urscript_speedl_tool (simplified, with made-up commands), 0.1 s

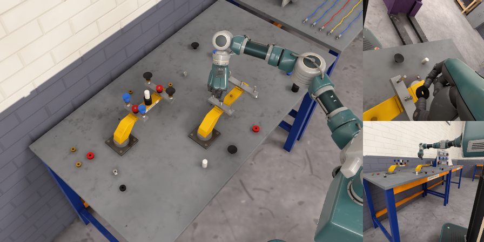R 138 1127 918, -1 100 0, -13 0 -99, 10, tips 17 30 106, 18 63 108, 6 45 63, -10 43 56, -22 41 51. Base. Camera 2155, -1 82 58, 100 2 0

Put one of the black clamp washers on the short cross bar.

speedl(in_tool([0.000, 0.000, 0.000, 0.00, 0.00, 0.00]), a=5)
rq_move(255)
set_thumb([0.000, 0.000, 0.000])
set_index([0.000, 0.000, 0.000])
set_middle([0.000, 0.000, 0.000])
set_ring([0.000, 0.000, 0.000])
set_little([0.000, 0.000, 0.000])
set_base([0.000, 0.000, 0.00])
